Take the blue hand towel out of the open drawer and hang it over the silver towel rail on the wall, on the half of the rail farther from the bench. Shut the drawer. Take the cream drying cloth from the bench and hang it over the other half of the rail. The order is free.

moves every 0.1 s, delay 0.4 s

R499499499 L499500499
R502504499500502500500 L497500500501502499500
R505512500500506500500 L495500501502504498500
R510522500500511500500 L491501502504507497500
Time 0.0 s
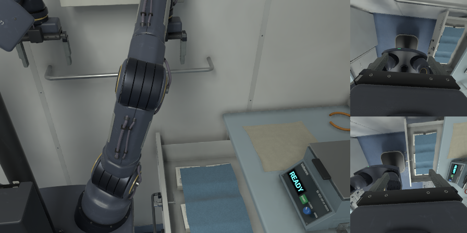C538 R489617461500600500599500511110e482589390 L407617460500600500599500511110e355587409

R514530500500515500500 L488502504506511496500
R517536501500517500500 L485502506508513495500
R518538501501519500500 L484502507509514494500
R519539501501520500500 L484502507509515493500
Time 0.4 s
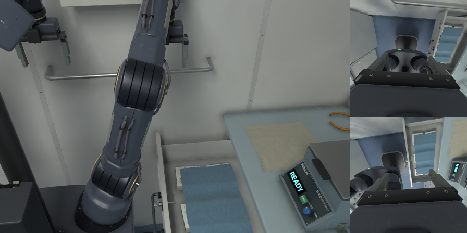C538 R492622462500600500600500503110e481589389 L405617460502600503600497506110e352586407

R519539501500519499500 L484502506508515494500
R519539502500519499500 L484502506508515494500
R519539502500519500500 L484502506509515494500
R519539501500519500500 L484502506509515494500
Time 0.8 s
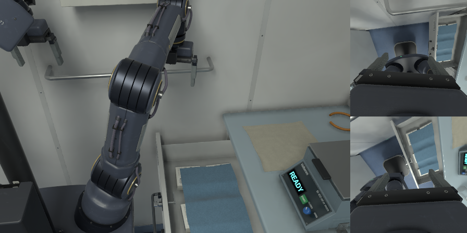C538 R500640463499600500596501473110e479589388 L398619464514598514598489481110e342587401

R519540501500519500500 L484502506509515494500
R519540502501519499500 L484502506508515494500
R519541501501519499500 L484501506508515494500
R519543500500519500500 L484501506509515494500
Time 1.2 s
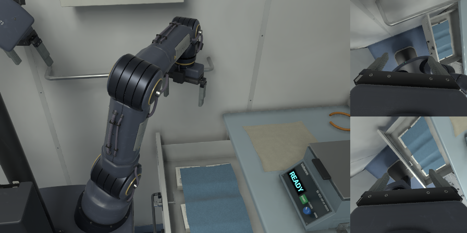C538 R509658464499600499585500447110e479588392 L392620467527594522590484458110e334588394

R520543500500519500494 L485502506509515494500
R520545499501520499500 L484502505509515494500
R519546498501519499479 L484501505508515494500
R519549497500519500500 L484501505508515494500
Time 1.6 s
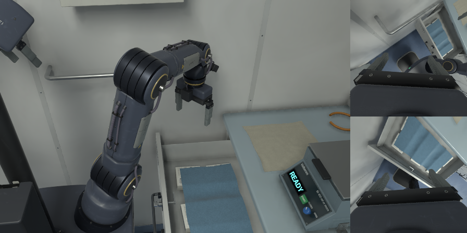C538 R516673464500600500569500428110e483588399 L386620470538589525579483441110e330590388

R520552496500519500475 L484502505508515494500
R519552494500518499500 L485502504509515493500
R516551492501515499480 L484501504509515494500
R515552490501514500500 L484501504508515494500
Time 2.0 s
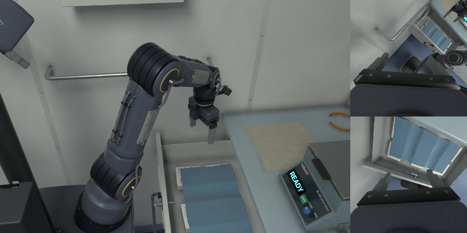C538 R524693464500600500546500411089e490591409 L380621472552582526562485423110e328591384

R515551490500513500488e528522524 L484502504508515494500
R512543491500511499500 L485502504508514494500
R509534492501509499500 L485501503508514495500
R505519495501505499500 L488500502507511496500
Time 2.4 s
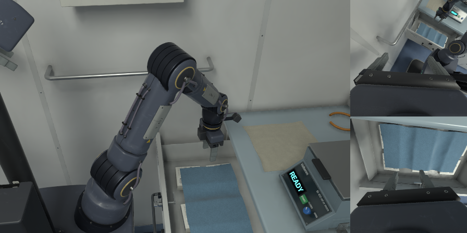C538 R532718461499600500522500402048e500598421 L373622475566572522540491409110e328591384

R502507498500502500500 L491500501505507497500
L495501499502504498500
L498500499
L499500499
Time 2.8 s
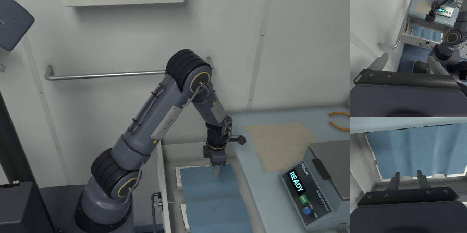C538 R536731458500600500511500401046e508605428 L367623476574565516522499403110e330590388

hold
hold
hold
L499499498
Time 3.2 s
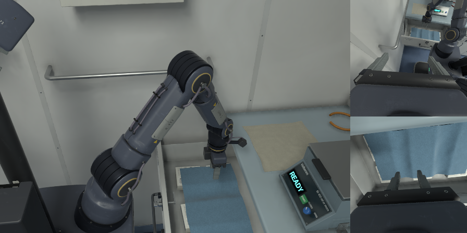C538 R536731458500600500511500401046e508605428 L367623476575564515520500402110e330590390

R499498498 L499499497
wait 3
R500510502
R501522504500500499500
R501535507
R501541509501500499500
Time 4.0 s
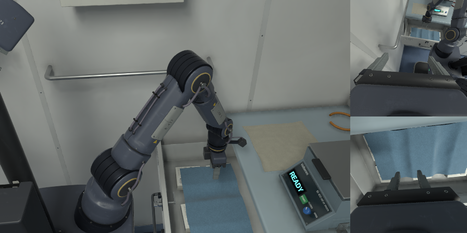C538 R536731458500600500511500401046e508605428 L366623476575564515520500402110e330590389

R501545509501500498500
R501545509
R501544509500500498500
R501541508
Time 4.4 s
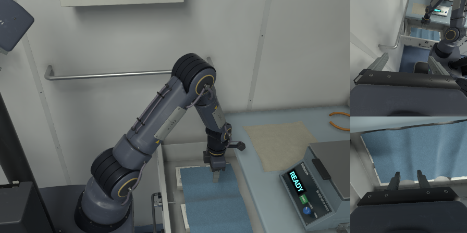C538 R536744461501600500511500401046e514614436 L366623476575564515520500402110e330590389

R501534506
R501524504501500499500
R500518501
R500515500
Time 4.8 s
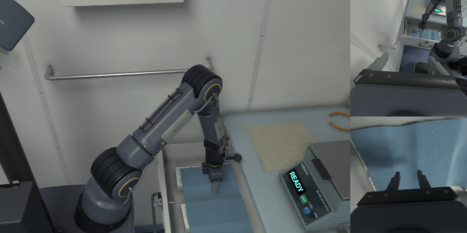C538 R537761465503600500511499401046e519630447 L366623476575564515520500402110e330590389

R500514499
R499513500500500500490
R499508500
R499503499500500501490
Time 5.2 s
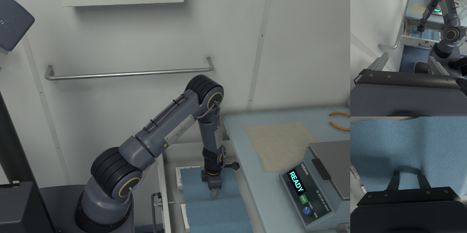C538 R537771466503600500511500401046e521638451 L366623476575564515520500402110e330590389

hold
R500503499500500501490
R500503499500500502490
R500503499500500502490
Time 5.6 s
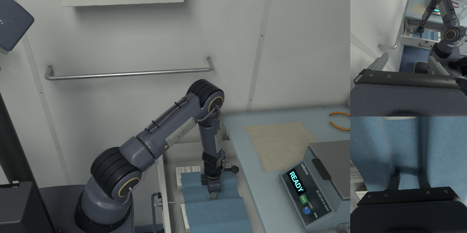C538 R537775466503600500511500401046e522641452 L366623476575564515520500402110e330590389

R500502499500500501490
R499502499500500501490
R499502499500500502490
R499502499500500502490
